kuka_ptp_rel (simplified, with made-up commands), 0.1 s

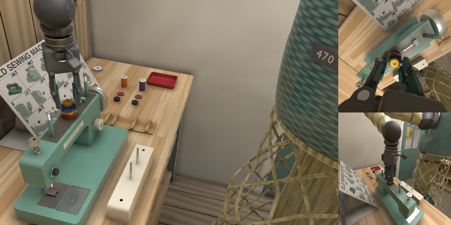R joints 123 74 33 124 83 64 -39, 543 -427 253, 0 0 -100, -100 7 0, 35. Torso joints 845. Base. Camera 634 266 694, -41 -70 -58, -89 45 9

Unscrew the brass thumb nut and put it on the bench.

PTP_REL {A1 -2.22, A2 0.51, A3 2.24, A4 -0.17, A5 -0.53, A6 0.49, A7 10.87}
SET_torso({t1 3.8})
